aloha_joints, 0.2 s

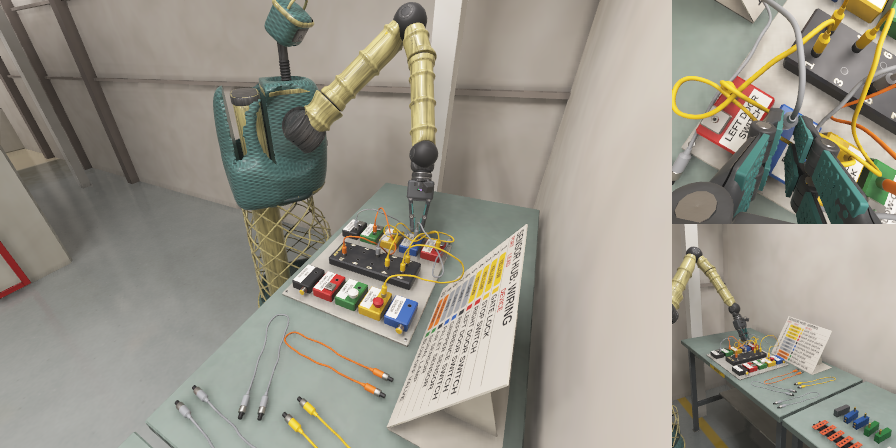R joints 133 2 -57 132 51 -14 26, 327 -672 957, -23 -39 -89, -86 52 -1, 14. Torso joints 635. Base. Camera -137 -1433 1510, 21 82 -52, 96 -28 -5
[2.323, 0.037, -0.999, 2.304, 0.897, -0.243, 0.462, 0.12, 0.635, 0.000, 0.000, 0.000]

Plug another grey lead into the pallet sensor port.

[2.324, 0.046, -0.989, 2.305, 0.901, -0.229, 0.460, 0.06, 0.635, 0.000, 0.000, 0.000]
